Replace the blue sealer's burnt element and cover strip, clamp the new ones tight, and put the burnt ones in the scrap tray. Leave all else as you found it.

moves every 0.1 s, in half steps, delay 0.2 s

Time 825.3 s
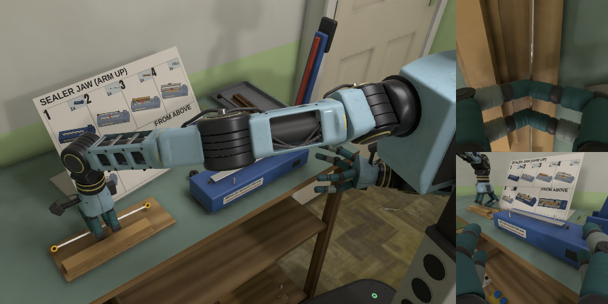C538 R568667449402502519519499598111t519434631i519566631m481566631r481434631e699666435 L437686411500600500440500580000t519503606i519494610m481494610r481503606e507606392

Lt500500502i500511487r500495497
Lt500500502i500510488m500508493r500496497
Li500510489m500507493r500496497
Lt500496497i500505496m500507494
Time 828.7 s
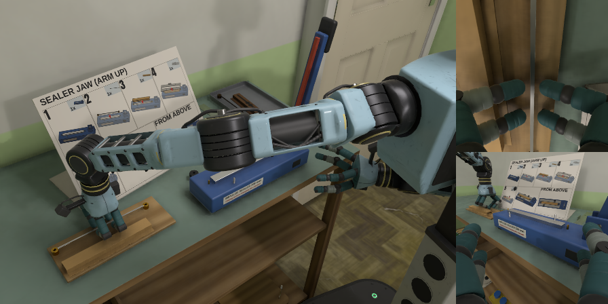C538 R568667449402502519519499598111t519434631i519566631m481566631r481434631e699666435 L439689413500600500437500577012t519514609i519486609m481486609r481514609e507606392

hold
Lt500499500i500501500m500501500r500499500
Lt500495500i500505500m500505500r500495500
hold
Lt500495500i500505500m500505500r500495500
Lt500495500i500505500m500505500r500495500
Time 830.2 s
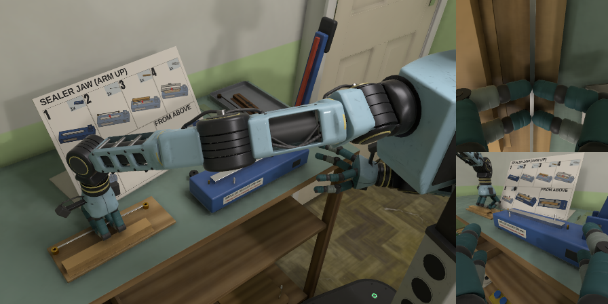C538 R568667449402502519519499598111t519434631i519566631m481566631r481434631e699666435 L439689414500600500437500577000t519508608i519492608m481492608r481508608e507606392

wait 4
L503496499
L502494501
L503490499
L503486499
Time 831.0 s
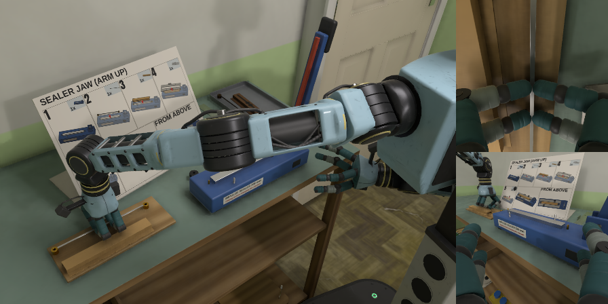C538 R568667449402502519519499598111t519434631i519566631m481566631r481434631e699666435 L439689413500600500437500577000t519508608i519492608m481492608r481508608e507606392

L503484499
L503482499
L503480499
L503478499
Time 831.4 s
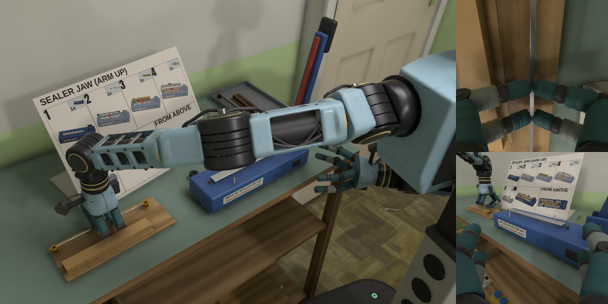C538 R568667449402502519519499598111t519434631i519566631m481566631r481434631e699666435 L439687413500600500437500577000t519508608i519492608m481492608r481508608e507605391

hold
hold
hold
hold
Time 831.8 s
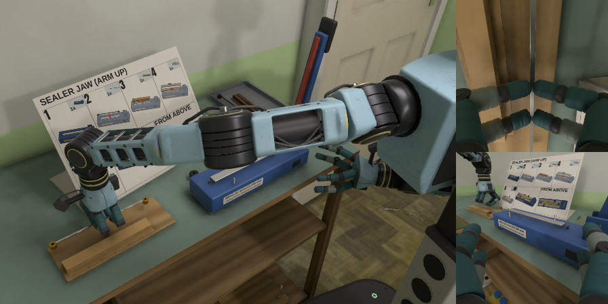C538 R568667449402502519519499598111t519434631i519566631m481566631r481434631e699666435 L439684413500600500437500577000t519508608i519492608m481492608r481508608e507604390

L504480500
L506464501
L509452500
L513450501
L515454500
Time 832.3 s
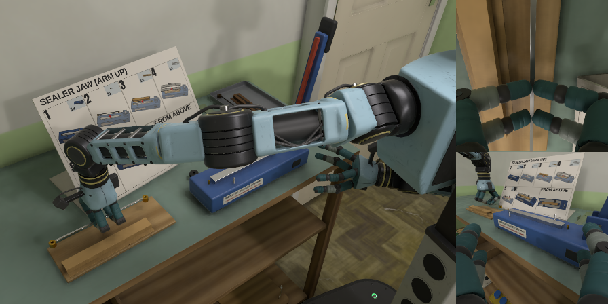C538 R568667449402502519519499598111t519434631i519566631m481566631r481434631e699666435 L439682413500600500437500577000t519508608i519492608m481492608r481508608e508602389

L519460502e512480479
L526466506
L534468512500502500500
L545470517
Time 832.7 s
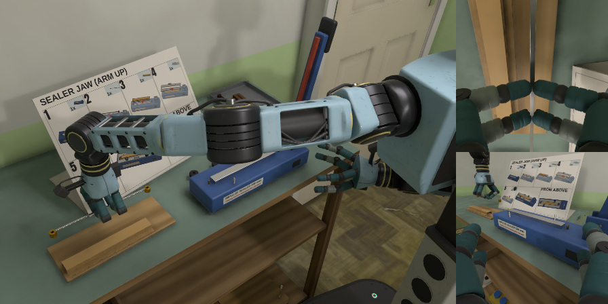C538 R568667449402502519519499598111t519434631i519566631m481566631r481434631e699666435 L441674413500600500437500577000t519508608i519492608m481492608r481508608e509597386

L552472522501502498500
L558474527501502498500
L559478530
L560482532501502498500
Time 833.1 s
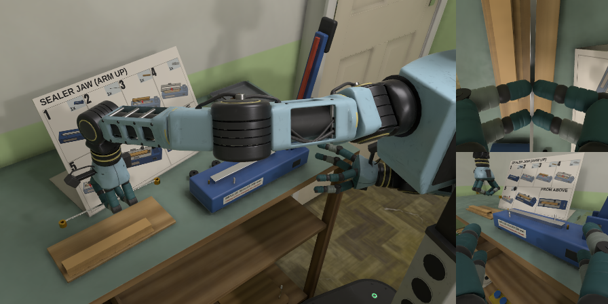C538 R568667449402502519519499598111t519434631i519566631m481566631r481434631e699666435 L447669416499600500437500578000t519508608i519492608m481492608r481508608e513592382

L561486530501502498500
L561490530
L562492529
L562496529
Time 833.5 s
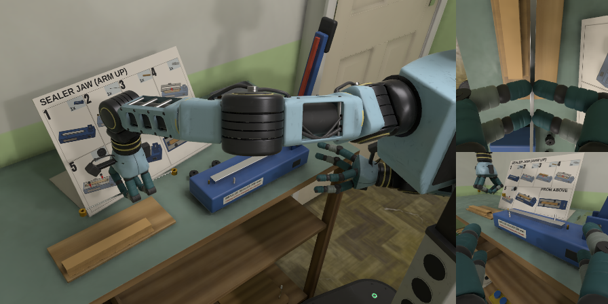C538 R568667449402502519519499598111t519434631i519566631m481566631r481434631e698666435 L457666421499600500438500579000t519508608i519492608m481492608r481508608e516587378

L561498530
L561498530
L561498530e510494492
L563496531
